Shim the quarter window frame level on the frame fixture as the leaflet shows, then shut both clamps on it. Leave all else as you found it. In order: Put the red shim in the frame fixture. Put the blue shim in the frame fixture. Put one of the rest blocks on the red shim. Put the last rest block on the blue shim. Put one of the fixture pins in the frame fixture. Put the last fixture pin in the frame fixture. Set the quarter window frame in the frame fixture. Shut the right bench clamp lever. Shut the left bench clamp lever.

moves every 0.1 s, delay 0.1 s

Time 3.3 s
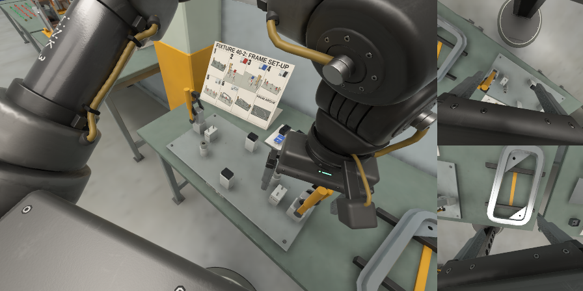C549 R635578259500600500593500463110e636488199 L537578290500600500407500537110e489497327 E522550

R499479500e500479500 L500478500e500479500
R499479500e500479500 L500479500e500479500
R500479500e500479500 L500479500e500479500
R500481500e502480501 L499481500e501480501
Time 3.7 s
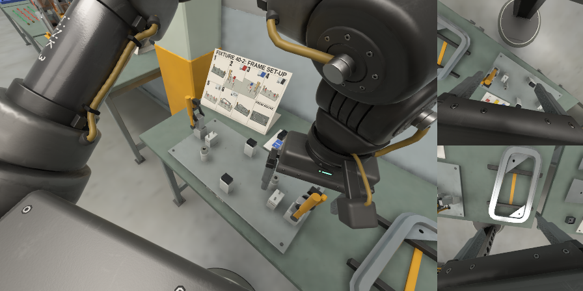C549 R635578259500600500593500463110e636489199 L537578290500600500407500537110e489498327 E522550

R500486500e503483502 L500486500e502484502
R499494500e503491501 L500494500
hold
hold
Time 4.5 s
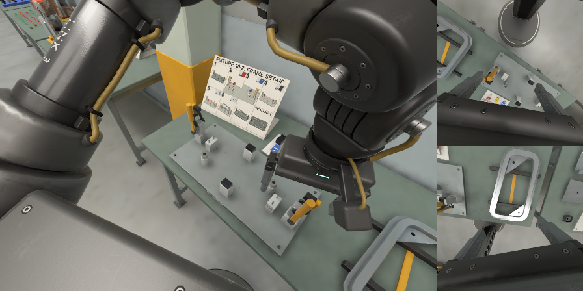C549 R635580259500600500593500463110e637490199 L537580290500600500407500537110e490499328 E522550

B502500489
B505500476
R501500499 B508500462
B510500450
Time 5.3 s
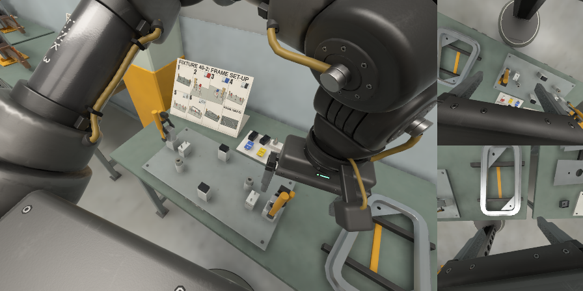C549 R635580258500600500593500463110e637490198 L538580290500600500407500537110e490499327 E522550

B516499421
B516499422
B515499427
B514499431
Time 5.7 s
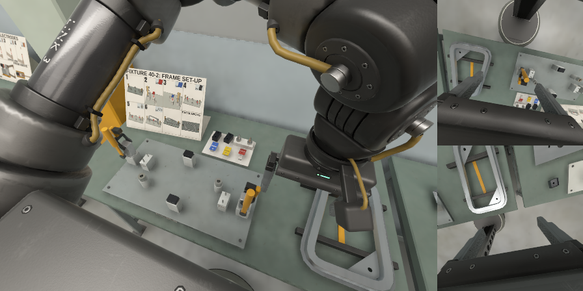C549 R635580258500600500593500463110e637491198 L538580290500600500407500537110e490499327 E522550

B512499441
B509499453
R498499501 B507499465
R498499501 B504500478
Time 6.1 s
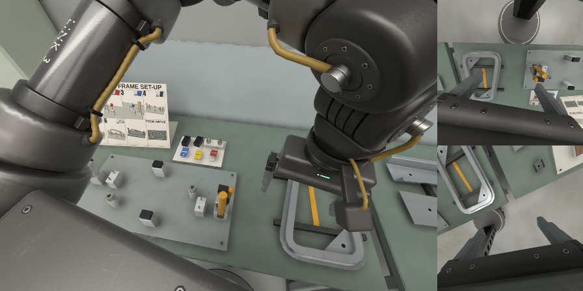C549 R635580258500600500593500463110e637491198 L537580290500600500407500537110e490499327 E522550

R498499501 B502500491
R499500502 L498500501
hold
hold
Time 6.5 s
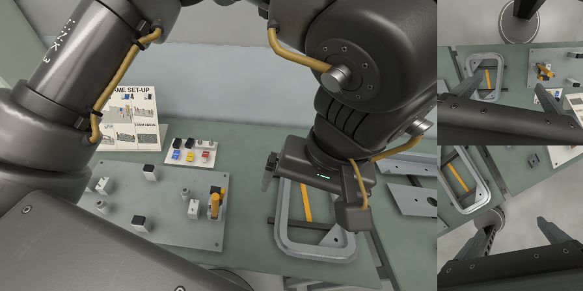C549 R635580259500600500593500463110e637490199 L537580290500600500407500537110e490499328 E522550

hold
hold
L497504506500493500495e494497502
L492509513500485500487e488494504
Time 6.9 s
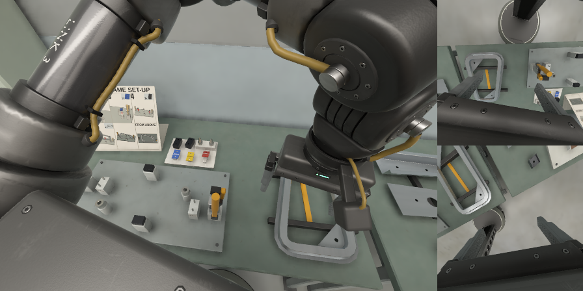C549 R635580259500600500593500463110e637490199 L537580290500600500407500537110e490499328 E522550

L487515521500477500500e482493507
L484519526500472500491e481501513
L482521531500468500500
L482521531500468500491
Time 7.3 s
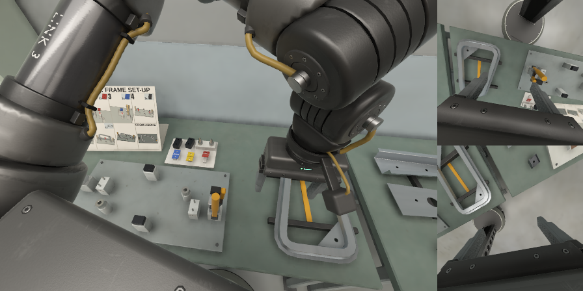C549 R635580259500600500593500463110e637490199 L533585297500600500400500509088e484498331 E522550

L482521532500467500500
L482521532500467500492
L482521531500467500500
L483521530501468500491e479513515
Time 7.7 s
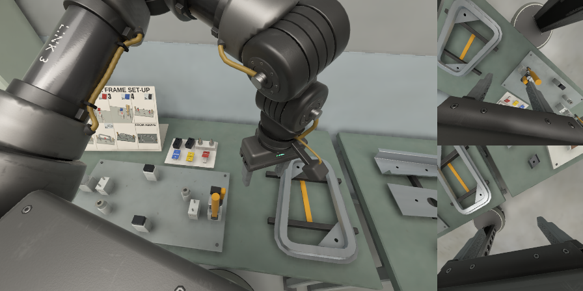C549 R635580259500600500593500463110e637490199 L526594310500600499407500463071e475506340 E522550

L483522530501467500500e480511512
L483522529501467500491e479514513
L482521529500467500500e478518514
L483519528500468500493
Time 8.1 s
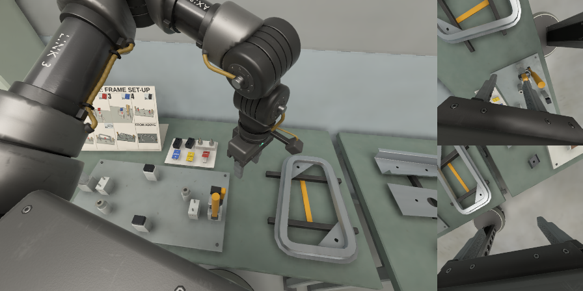C549 R635580259500600500593500463110e637490199 L520602321500600500430500429055e467512346 E522550

L483519529500467500500
L484520528500467500500
L483521529501467500500
L482521530501468500500
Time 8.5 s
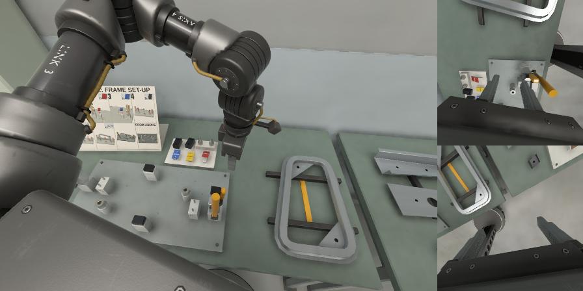C549 R635580259500600500593500463110e637490199 L512611334500600499475499403046e458519351 E522550

L481522530500467500500
L482522530500467500500
L482522531501467500500
L483520532501468500500e482516504
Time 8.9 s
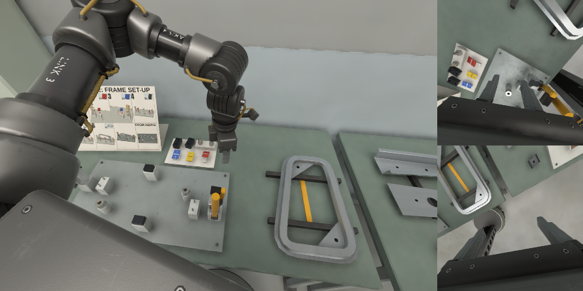C549 R635580259500600500593500463110e637490199 L505620346500600499521499402046e449528354 E522550

L483520532500467500500e483514503
L483519532500467500500
L484519532501467500500
L483520533501467500500
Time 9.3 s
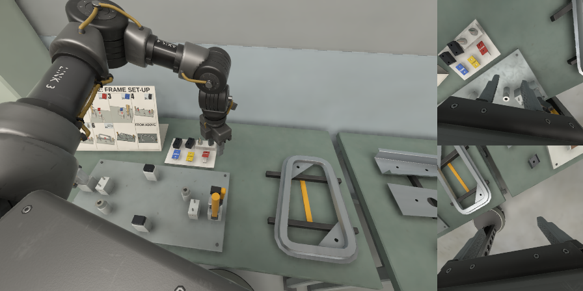C549 R635580259500600500593500463110e637490199 L498628359500600499563499422046e442535356 E522550

L483521531501467500500
L483521528500468500500
L486522524500470500500
L488523521501472500500
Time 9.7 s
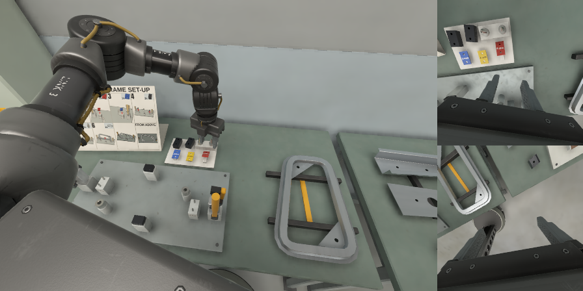C549 R635580259500600500593500463110e637490199 L491637371500600499591500459046e438542356 E522550

L490523516501480500500
L492522512501489500500
L494522507
L496523503500499500500
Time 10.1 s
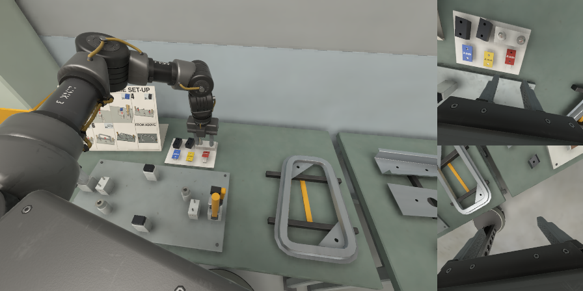C549 R635580259500600500593500463110e637490199 L486646378500600500599500487046e436550356 E522550

L498525502
L500526501
L500524501
L500519501
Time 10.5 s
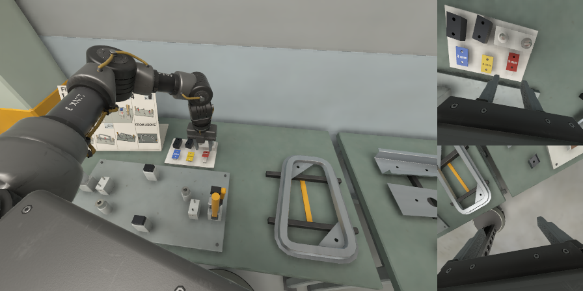C549 R635580259500600500593500463110e637490199 L485656379500600499599500489046e438557356 E522550

L500512500
hold
hold
hold
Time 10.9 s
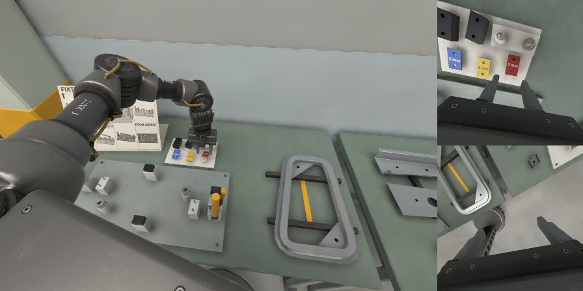C549 R635580259500600500593500463110e637490199 L485662380500600500599500488046e439560356 E522550

L500501505497500501500
L501502509493499502500
L502503514488499502500
L503503516485499502500
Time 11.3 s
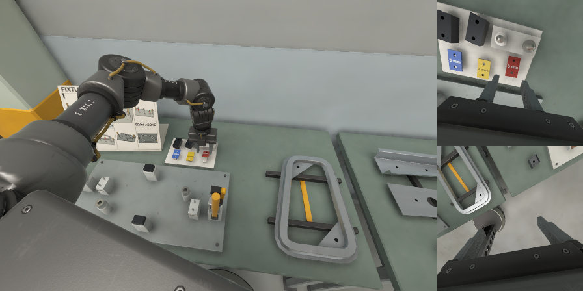C549 R635580259500600500593500463110e638490199 L486662382499600495599501489046e443561356 E522550

L502503514486499502500
L502504509489499502500
L501508505
L502512502
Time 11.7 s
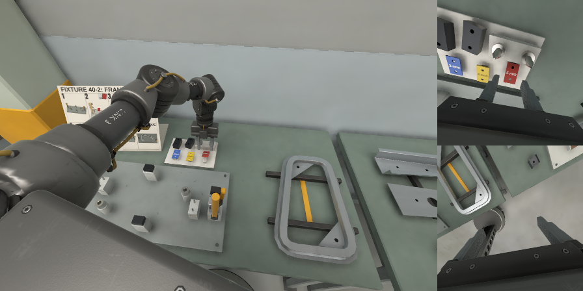C549 R635580259500600500593500463110e637490199 L486664386496597476599501490046e464567352 E522550

L499516498
L499517496
L498516496500499500500
L499514497
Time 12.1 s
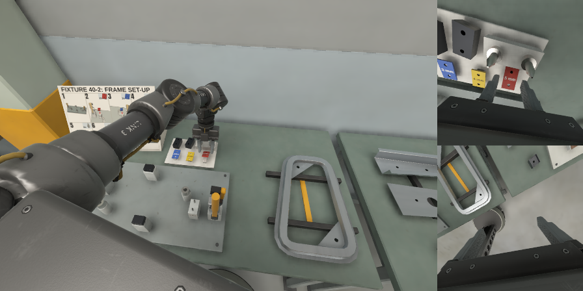C549 R635580259500600500593500463110e637490199 L486669386496597475599501490046e470574350 E522550

L500508498
hold
L500500500
hold
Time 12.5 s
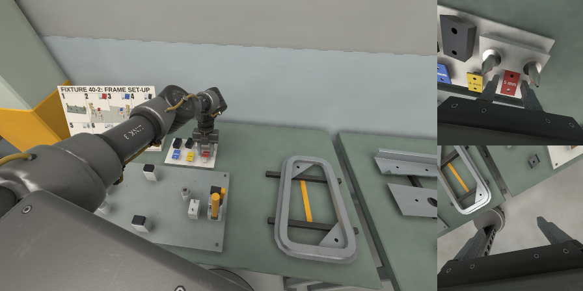C549 R635580259500600500593500463110e637490199 L486673385496597475600501491046e470577349 E522550

L500500500500500500460
L500500500500500500460
L500500500500500500460
L500500500500500500468
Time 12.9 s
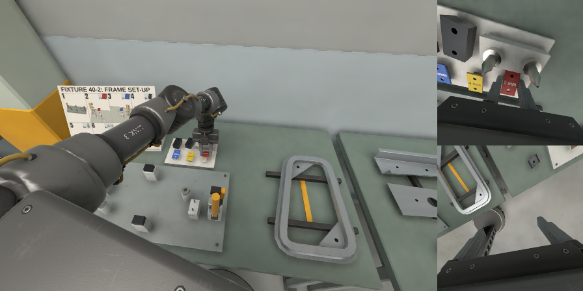C549 R635580259500600500593500463110e637490199 L486673385496597475600501491030e471577348 E522550

hold
hold
L499494500
L500483500
L500469500
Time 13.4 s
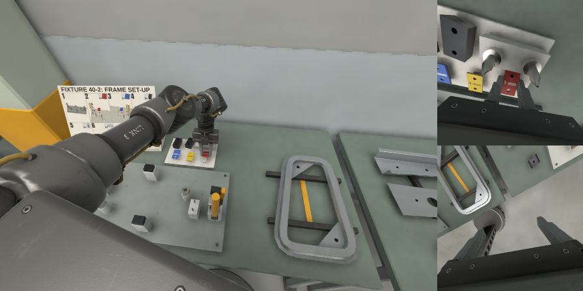C549 R635580259500600500593500463110e637490199 L486673385496597475600501491029e470576349 E522550

L500457500501500500500
L495451498
L488451495501500500500e458457512
L475462490502500500500e447461509
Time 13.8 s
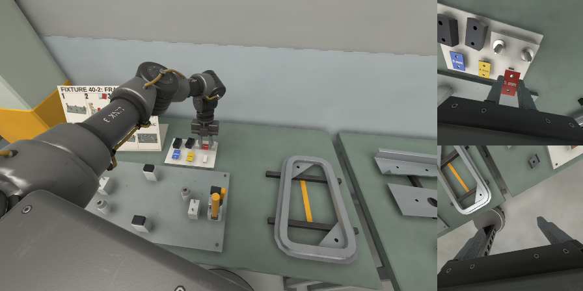C549 R635580259500600500593500463110e637490199 L486657385496597476600502491029e459562354 E522550

L462477484504500499500e433469505
L454492479505500499500
L451499477506501498500
L451501477505501499500
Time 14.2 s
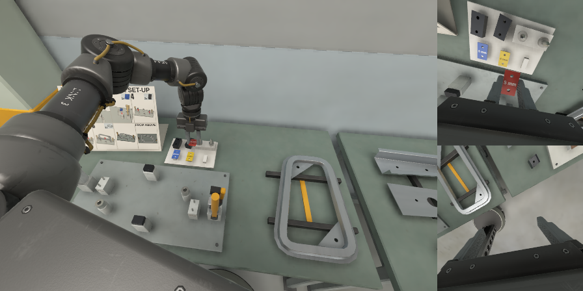C549 R635580259500600500593500463110e637490199 L472647380497598482600502491029e434550356 E522550

L449501476505500499500
L449500476505500499500
L448498476506500499500
L450498477505500499500
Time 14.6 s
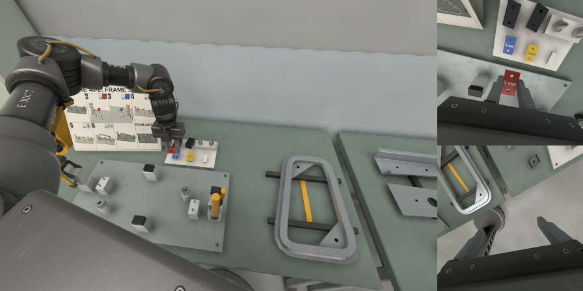C549 R635580259500600500593500463110e637490199 L452647370498600490599501490029e407549349 E522550

L450499477505500500500
L451500477505501500500
L450499477506501499500
L450499478506500499500
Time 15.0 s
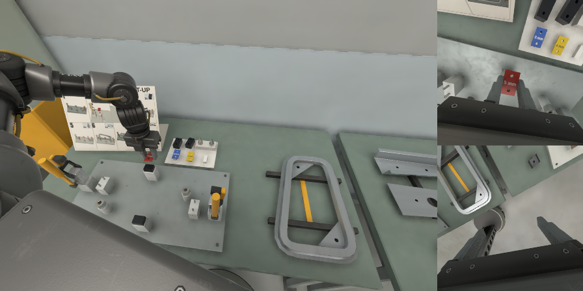C549 R635580259500600500593500463110e638490199 L432647361499600498599501489029e386549337 E522550

L449499479505500499500
L448499479505500500500
L450500479506500499500
L452500479506500499500
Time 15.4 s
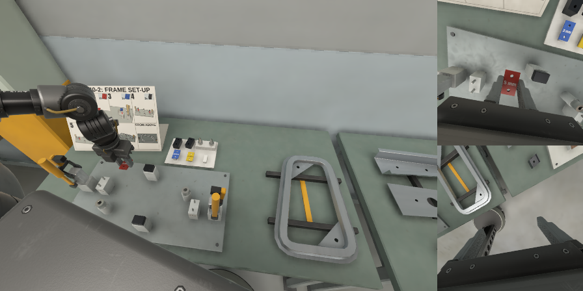C549 R635580259500600500593500463110e637490199 L414646353501600505599500489029e366551316 E522550

L454500478505501499500
L462503481504501500500
L472508486504500500500
L485512492
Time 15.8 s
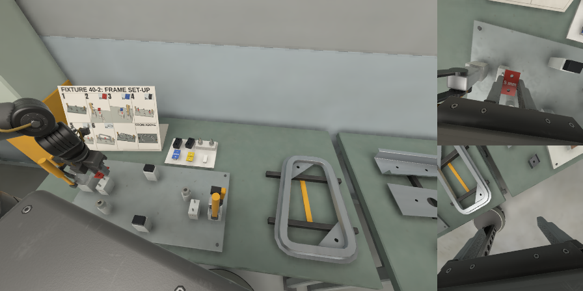C549 R635580259500600500593500463110e638490199 L393647343502599514599500488029e354553293 E522550

L494515497e499504495
L499512500
L500506501
hold
